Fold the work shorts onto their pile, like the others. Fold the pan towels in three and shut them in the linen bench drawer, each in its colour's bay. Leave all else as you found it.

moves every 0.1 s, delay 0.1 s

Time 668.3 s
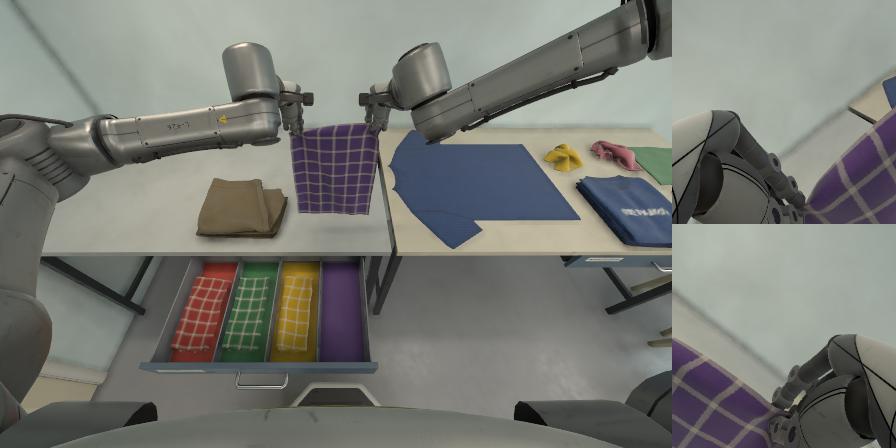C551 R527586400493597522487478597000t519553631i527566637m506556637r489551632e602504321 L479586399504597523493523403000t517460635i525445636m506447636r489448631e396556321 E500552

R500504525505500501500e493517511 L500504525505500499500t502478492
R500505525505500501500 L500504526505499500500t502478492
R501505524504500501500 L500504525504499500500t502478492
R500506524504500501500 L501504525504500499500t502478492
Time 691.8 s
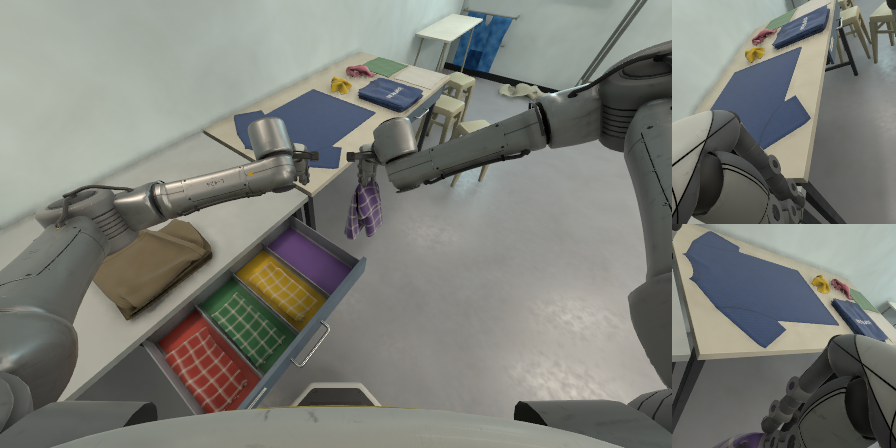C551 R524623392494600501490498599000t517539635i526553635m506558636r489551632e603535331 L480623390507600502493502400000t518454634i525447635m507448634r489445632e400584316 E500552

Rt502521492 Lt501487495 B489517474
Rt502521492 Lt501486495i498507497 B495507488
Rt502521492 Lt501486495
Rt502521492 Lt501486495
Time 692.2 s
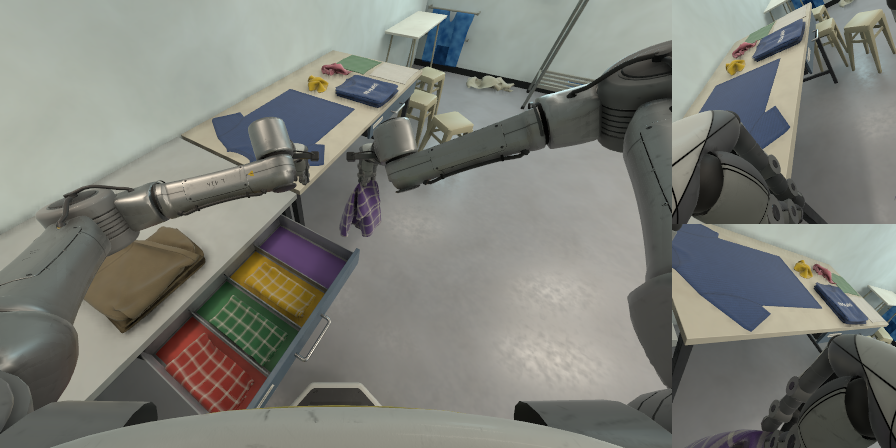C551 R524623392495600501490498599000t517539635i526553635m506558636r489551632e604536330 L480624391507600502493502400000t518455634i524447635m507448634r489445632e401584316 E500552

Rt502521492 Lt501486495i499507497
Rt502521492 Lt501487495
Rt502521492 Lt501488495i499506497
Rt502521492 Lt501491497i499504498m499500500
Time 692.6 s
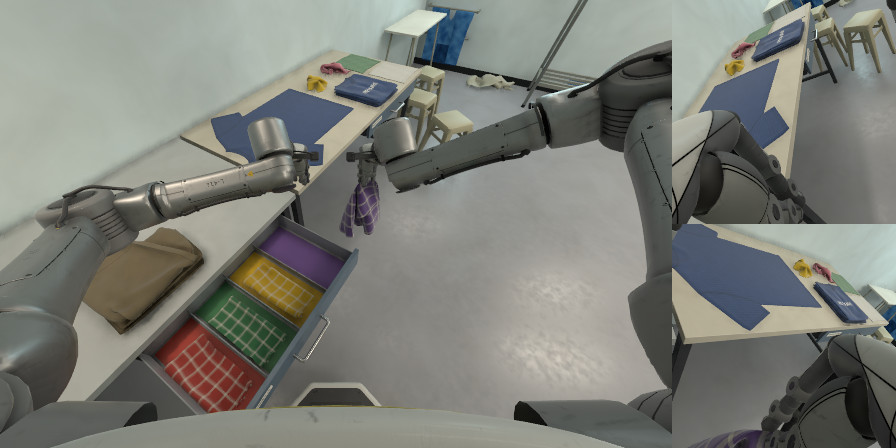C551 R524623391494600501489498599000t517539635i526553635m506558636r489551632e603535330 L480624390506600501493502400000t518454634i525447635m507448634r489445632e399584315 E500552

Rt502521492 Lt501491497i498504498
Rt502521492 Lt501489497i498505498m500501500
Rt502521492 Lt501489496
Rt502521492 Lt501489496
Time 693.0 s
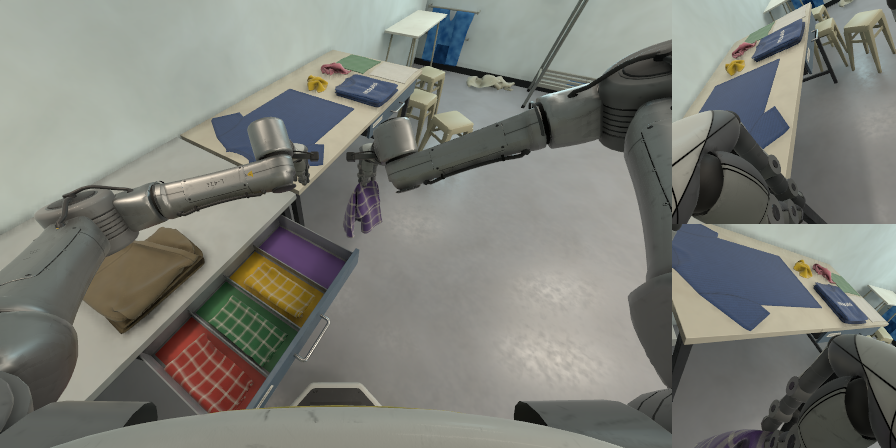C551 R524623391495600501490498599000t517539635i526553635m506558636r489551632e603535330 L480624390507600501493502400000t518455634i525447635m506448634r489445632e399584315 E500552

Rt502521492 Lt501493498i499503499m500499500
Rt502521492 Lt501492497i499504498m500500499
Rt502521492 Lt501491497
Rt502521492 Lt501490496
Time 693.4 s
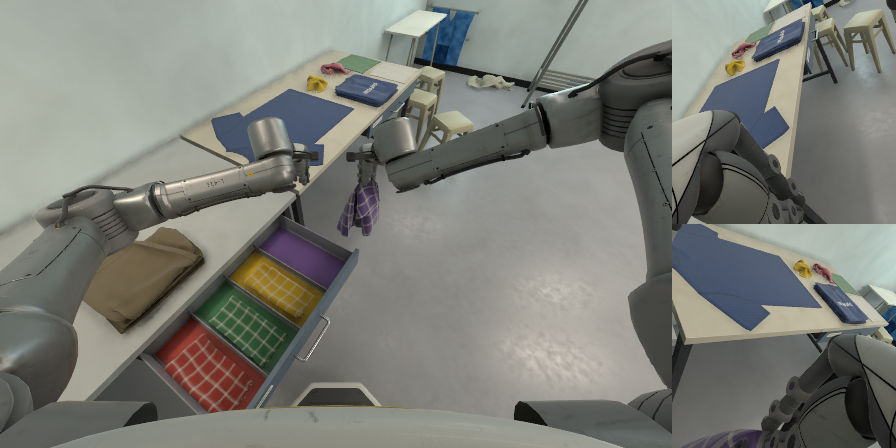C551 R524623391495600501490498599000t517539635i526553635m506558636r489551632e603535330 L480624390507600502493502400000t518455634i525446635m506447634r489445632e400584315 E500552

Rt502521492 Lt501489496i498506498m500501500
Rt502521492 Lt501488496i498506497
Rt502521492 Lt501487495i498507497m500502499
Rt502521492 Lt501487495
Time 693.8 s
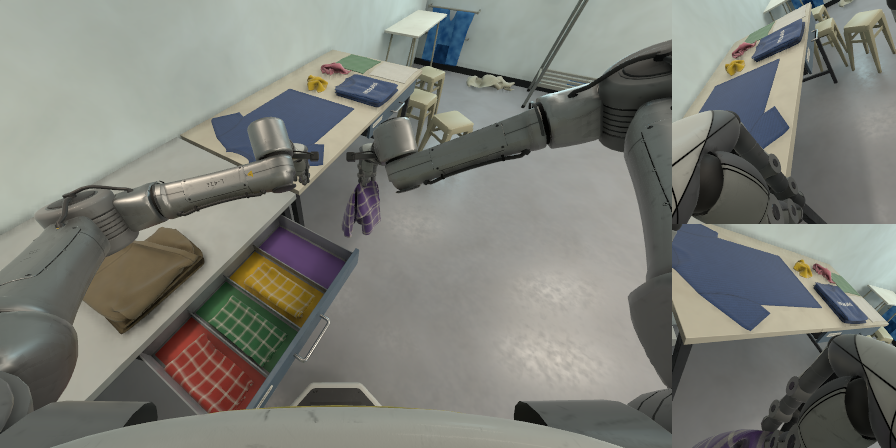C551 R524623391494600501490498599000t517539635i526553635m506558636r489551632e603535330 L480624390507600502493502400000t518453634i525445636m506447634r489445632e399584315 E500552

Rt502521492 Lt501486495i498510496m500503499
Rt502521492 Lt501485494i497511495
Rt502521492 Lt501486495i497510496
Rt502521492 Lt501490496i497508497m500502499
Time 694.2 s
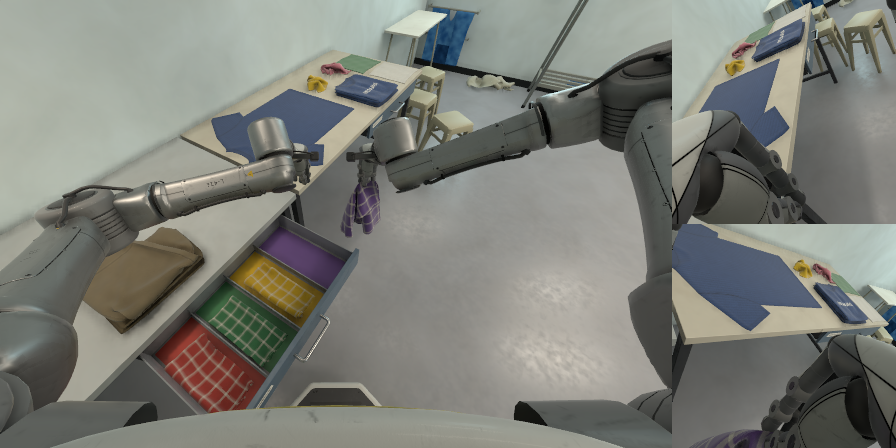C551 R524623391495600501490498599000t517539635i526553635m506558636r489551632e603535330 L480624390507600502493502400000t518452634i526444636m507447635r489445632e399584315 E500552

Rt502521492 Lt501490496
Rt502521492 Lt501491497
Rt502521492 Lt501490496
Rt502521492 Lt501490496
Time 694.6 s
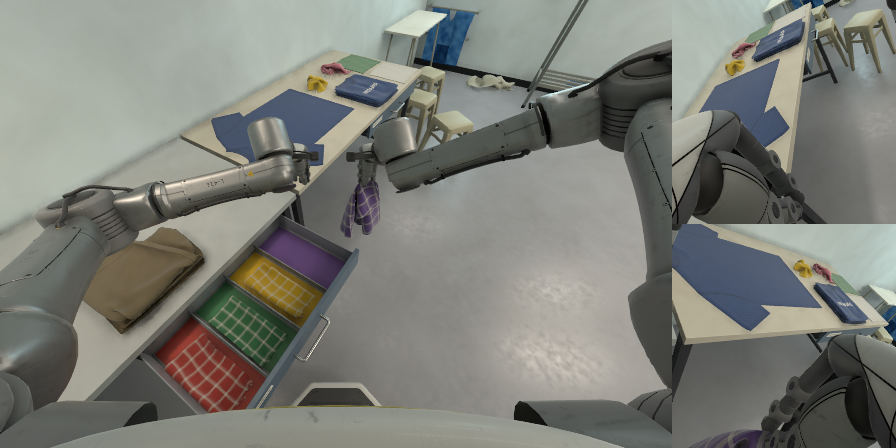C551 R524623391494600501490498599000t517539635i526553635m506558636r489551632e603535330 L480624390507600502493502400000t518452634i525444636m507447635r489445632e399584315 E500552

Rt502521492 Lt501491497
Rt502521492 Lt501490496
Rt502521492 Lt501490496m499502499
Rt502521492 Lt501490496
Rt502521492 Lt501489495i498510496
Rt502521492 Lt501487495m500503499
Rt502521492 Lt501486494i498511495m500503498
Rt502521492 Lt501485494i497512495m500503498
Rt502521492 Lt501485494i497511495
Rt502521492 Lt501485494
Rt502521492 Lt501485494i498512495
Rt502521492 Lt501485494
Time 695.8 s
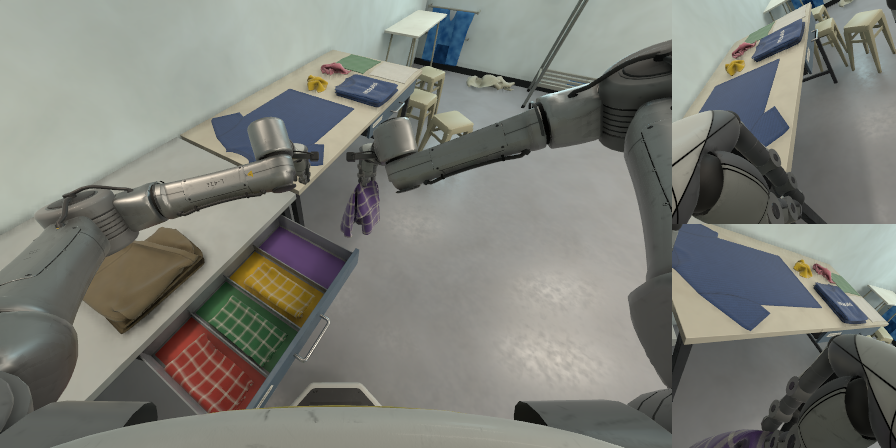C551 R524623391494600501490498599000t517539635i526553635m506558636r489551632e603535330 L480624390507600502493502400000t518452633i525444636m506448634r489445632e399584315 E500552

Rt502521492 Lt501485494i497512495
Rt502521492 Lt501486494
Rt502521492 Lt501486494
Rt502521492 Lt501486494
Rt502521492 Lt501486494
Rt502521492 Lt501486494
Rt502521492 Lt501486494
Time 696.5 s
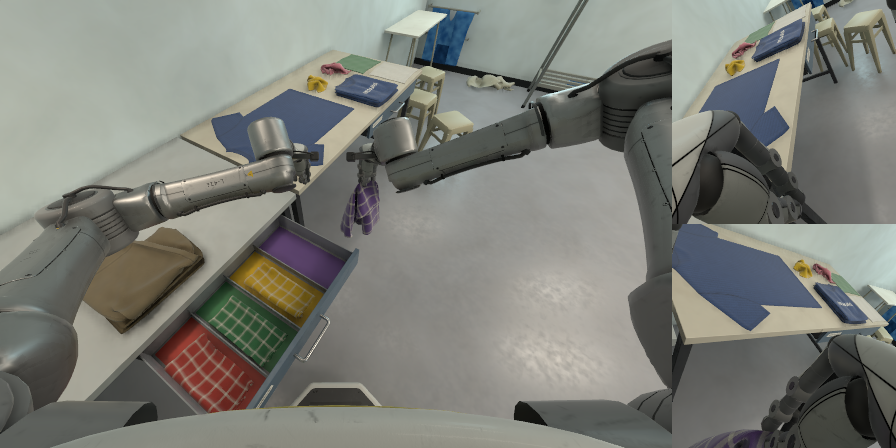C551 R524623391494600501490498599000t517539635i526553635m506558636r489551632e603535330 L480624390507600502493502400000t518451633i526444636m506447634r489445632e399584315 E500552

Rt502521492 Lt501486494
Rt502521492 Lt501486494
Rt502521492 Lt501486494
Rt502521492 Lt501486494
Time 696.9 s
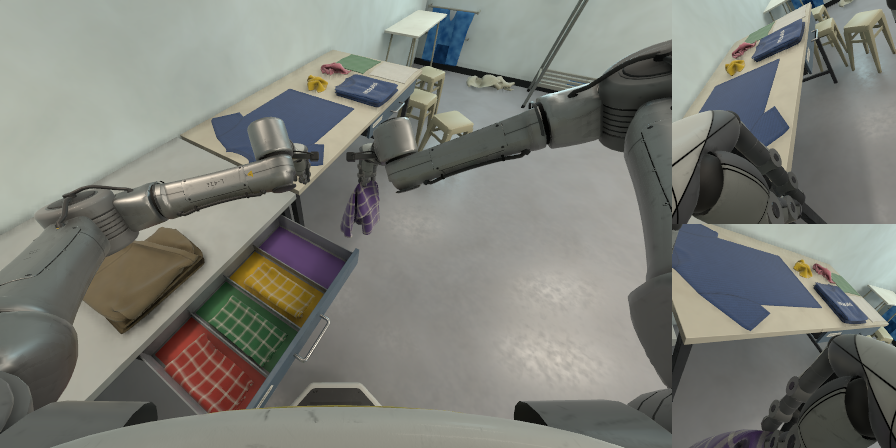C551 R524623391495600501490498599000t517539635i526553635m506558636r489551632e603535330 L480624390507600502493502400000t518451633i526444636m506447634r489445632e399584315 E500552

Rt502521492 Lt501486494
Rt502521492 Lt501486494
Rt502521492 Lt501486494
Rt502521492 Lt501486494
Rt502521492 Lt501486494
Rt502521492 Lt501486494
Rt502521492 Lt501486494
Rt502521492 Lt501486494
Rt502521492 Lt501486494
Rt502521492 Lt501486494
Rt502521492 Lt501486494
Rt502521492 Lt501486494
Rt502521492 Lt501486494
Rt502521492 Lt501486494
Rt502521492 Lt501486494
Rt502521492 Lt501486494
Rt502521492 Lt501486494
Rt502521492 Lt501486494
Rt502521492 Lt501486494
Rt502521492 Lt501486494
Rt502521492 L497499498t500495497i498504498m500496500r500494501
R499498498500501500500t502521492 L494498497501499499500t497514501i501487501m500486501r500489500
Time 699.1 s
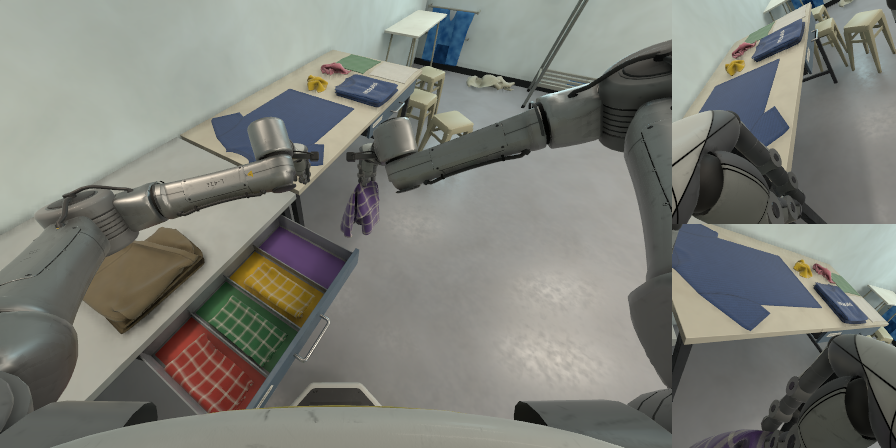C551 R524623391494600501490498599000t517539635i526553635m506558636r489551632e603535330 L480624390507600502493502400000t518451633i526444636m506447634r489445632e399584315 E500552

R499497498t502521492 L490498496502497497500t496525501i500479500m500472503r500477501
R498496498500502500500t502521492 L487497496502497496500t496523502i501474501m500479501r500482500
R498495498500503500500t502521492 L484498495502496496500t497518500i499485499m500487499r500490499
R497495498500503500500t502521492 L483498494503496496500m500494499r500493499
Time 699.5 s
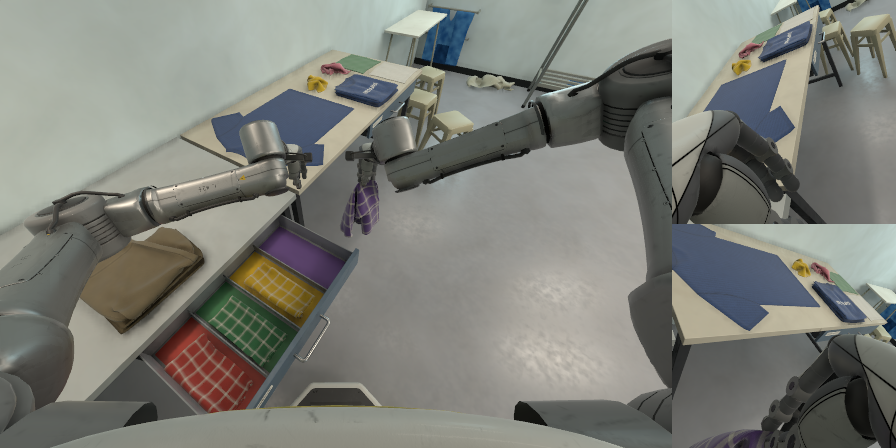C551 R524622391494600501492498600000t517539635i526553635m506558636r489551632e602535330 L475623389511599504497505400036t515474634i526420637m506422636r489422632e394585311 E500552

R496495499500502500500t502521492 L482499494503496496500
R496494499500502500500t502521492 L483498494503495495500
R496494499500503500500t502521492 L483498494503495495500
R495494498500503500500t502521492 L484499493503496495500
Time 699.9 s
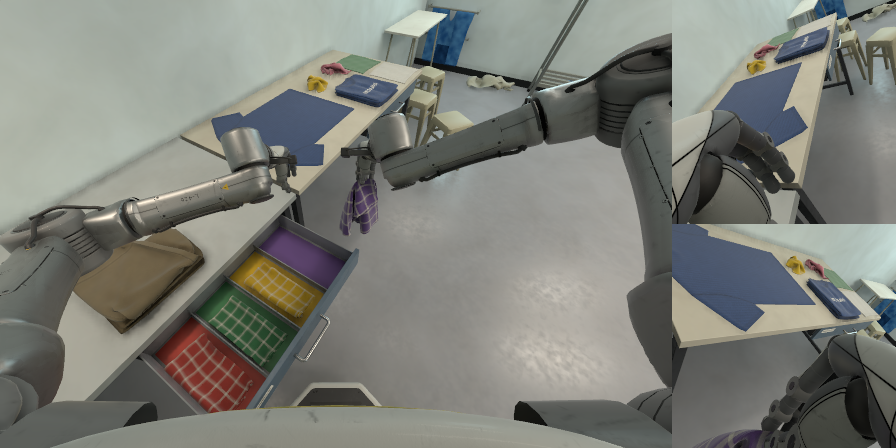C551 R522620391494600501496498600000t517539635i526553635m506558636r489551632e601534331 L468623387517598510505509401046t514480634i525418635m506418635r489417631e388588304 E500552

R495495498501503499500t502521492 L484498494503496496500
R495495498501503500500t502521492 L485499494503495496500e489503487
R495495498500503500500t502521492 L486499494503495495500
R494495498500502500500t502521492 L487499494503496495500
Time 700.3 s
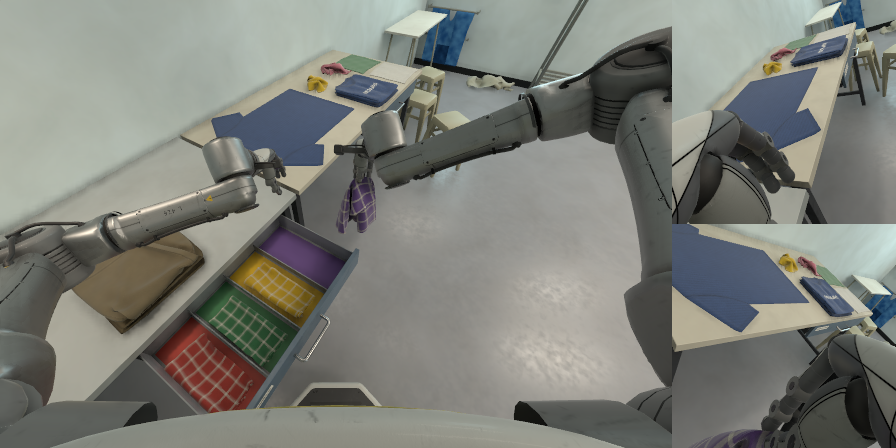C551 R520619391495600502500498600000t517539635i526553635m506558636r489551632e599533331 L462622385522596515511513401046t514480634i525418635m506418635r489417631e383589299 E500552

R494495498500503500500t502521492 L487499494503496496500
R494494498500503500500t502521492 L487499495503495496500
R494494498500503500500t502521492 L489500495503495495500
R495494498500503500500t502521492 L490499494503496495500
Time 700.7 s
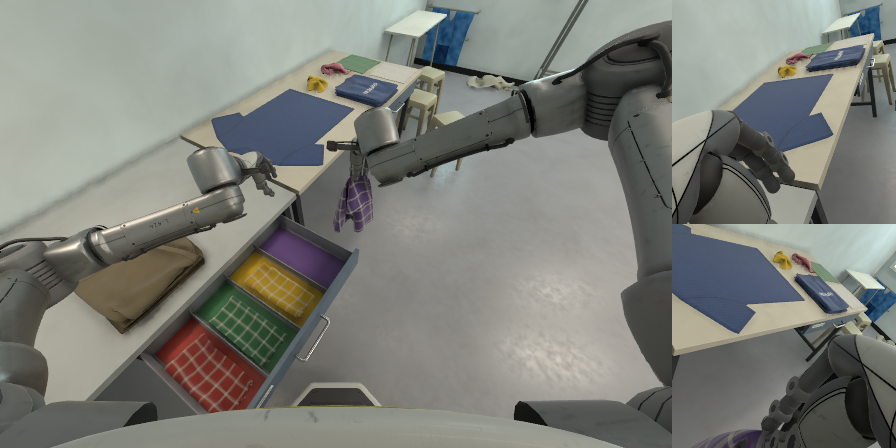C551 R517617390495600502504498600000t517539635i526553635m506558636r489551632e596532332 L457622384527594521519516403046t514480634i525418635m506418635r489417631e379592292 E500552

R494494498500503500500t502521492 L490499494503495495500
R493493499500504500500t502521492 L491500494504494494500
R492493499500506500500t502521492e485495504 L491500493504494493500
R491494498500506500500t502521492 L491501492504493493500
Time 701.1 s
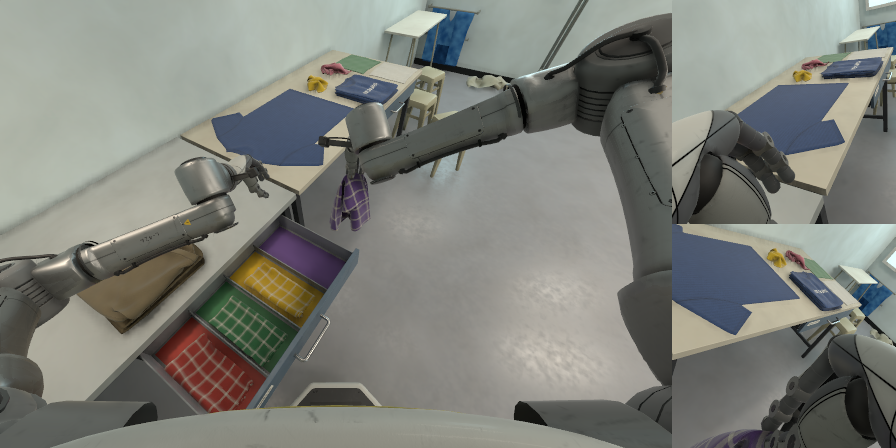C551 R514615390495600502509498600000t517539635i526553635m506558636r489551632e593531333 L453622382533590528527519406046t514480634i525418635m506417635r489417631e377596285 E500552

R490494498500506499500t502521492 L491501491505493493500
R490493499500506500500t502521492 L492501491505493493500
R489493500500506500500t502521492 L493502491505493493500e501514482
R489493500500506500500t502521492 L494503491505493493500
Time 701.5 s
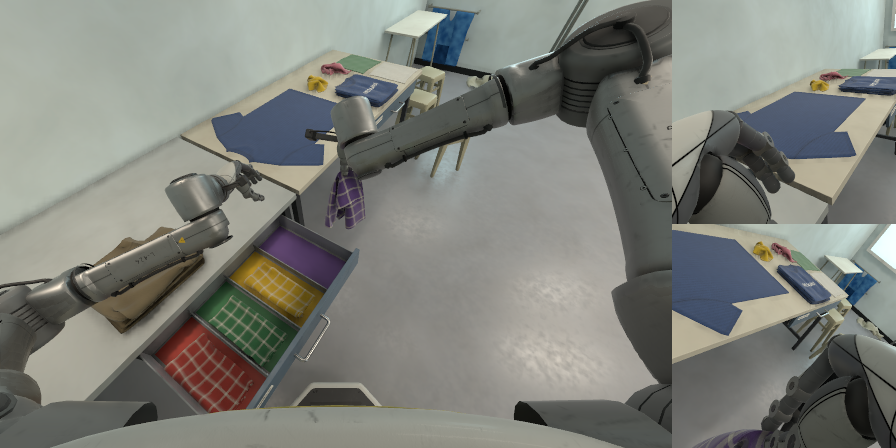C551 R510612390495600503518498598000t517540635i526553635m506558636r489551632e587529335 L449622379539584537539522410046t514480634i525418635m506417635r489417631e376602276 E500552

R488493500500506500500t502521492 L494503491504493493500
R488493499501506500500t502521492 L494503492504493493500
R487494499501506500500t502521492 L495503492505493493500
R487494500500507500500t502521492 L496504492505493493500
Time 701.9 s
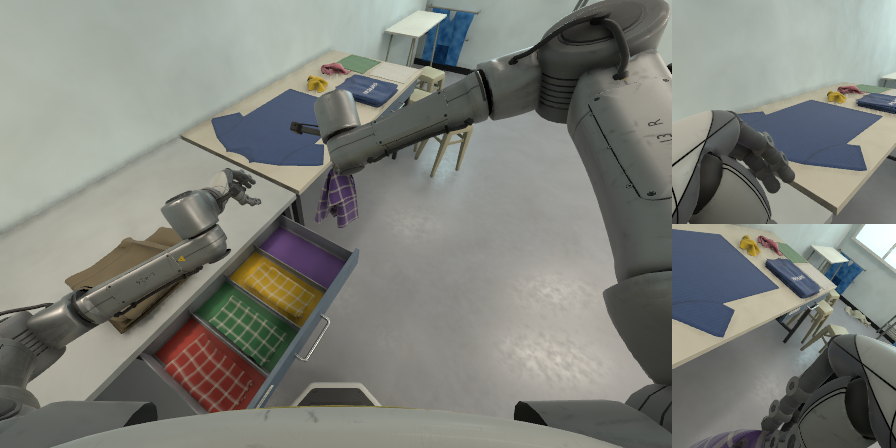C551 R505610390495600503527498596000t517540635i526553635m506558636r489551632e580529336 L446623376543577547550523416046t514480634i525418635m506417635r489417631e377609268 E500552

R488494500500507500500t502521492 L497504492505493493500
R489494500500506500500t502521492 L498504493505493493500
R489495500500506500500t502521492e480499502 L500504494505493493500
R489495500500506500500t502521492e480497501 L501504496505493493500
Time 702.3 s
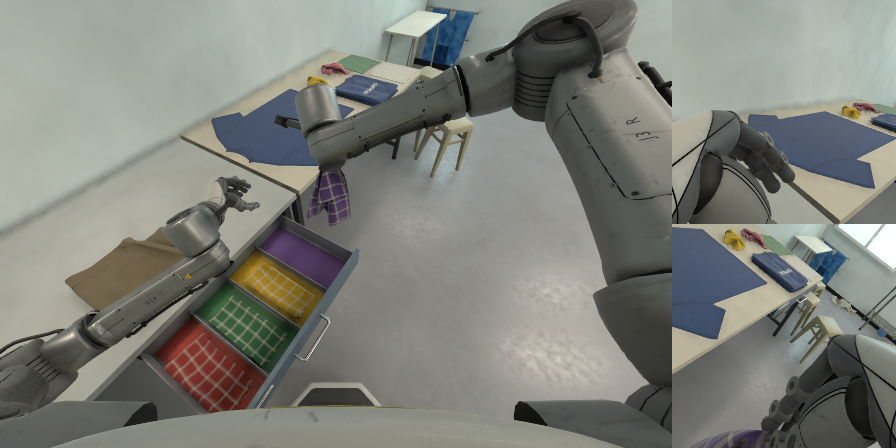C551 R498607391496600503537498593000t517540635i526553635m506558636r489551632e571528337 L444625374545568558562522425046t514480634i525418635m506417635r489417631e383619257 E500552

R489495500501506500500t502521492e480499501 L503505496504493493500
R489496499501507499500t502521492e481503501 L506505497504493493500
R489496500500507500500t502521492e481504501 L509506498505493493500
R489497499500506500500t502521492 L511507498505493493500
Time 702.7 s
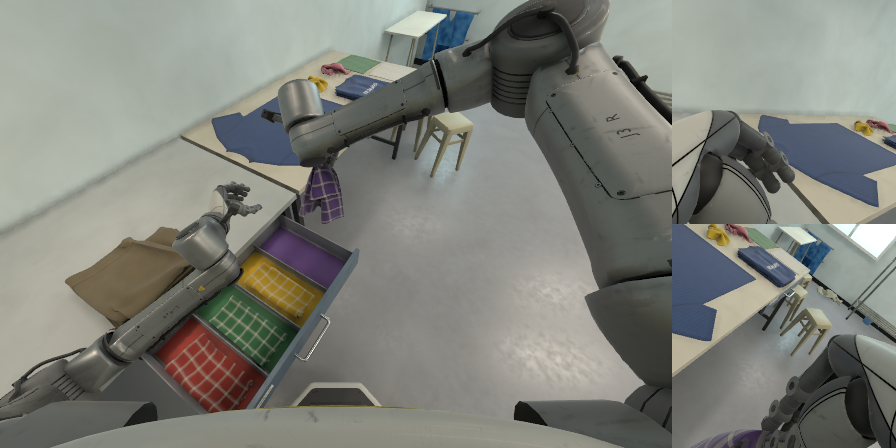C551 R494606391496600504545498589000t517540635i526553635m506558636r489551632e565528338 L445627373546560565570520432046t514480634i525418635m506417635r489417631e390626254 E500552

R490496500500506500500t502521492 L513508498505493493500
R491496500500507500500t502521492 L515508499505493493500
R489497500500507500500t502521492 L517508500505493493500e532517495
R489497500501507500500t502521492 L517508500505494493500
